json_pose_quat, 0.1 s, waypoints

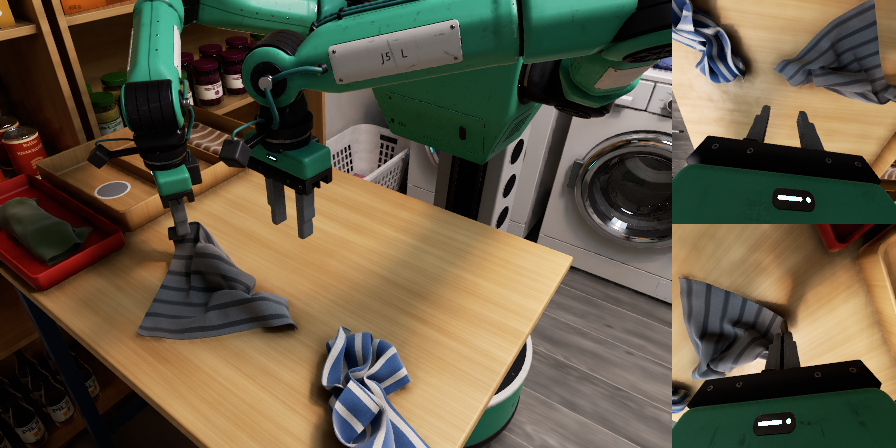R 642 -155 71, -1 0 -100, -39 -92 0, 3. L 599 70 161, 0 0 -100, 1 -100 0, 40. Base. Camera 968 486 551, -60 -55 -58, -67 74 -1
{"right": {"position": [0.642, -0.155, 0.071], "rotation": [0.001, 0.980, -0.197, -0.003], "gripper": 0.003}, "left": {"position": [0.599, 0.070, 0.161], "rotation": [0.002, -1.000, -0.005, 0.001], "gripper": 0.040}, "base": [0.000, 0.000, 0.000]}

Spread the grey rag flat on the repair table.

{"right": {"position": [0.616, -0.175, 0.054], "rotation": [0.000, 0.987, -0.158, -0.004], "gripper": 0.004}, "left": {"position": [0.610, 0.070, 0.158], "rotation": [-0.001, -0.997, -0.075, -0.001]}}
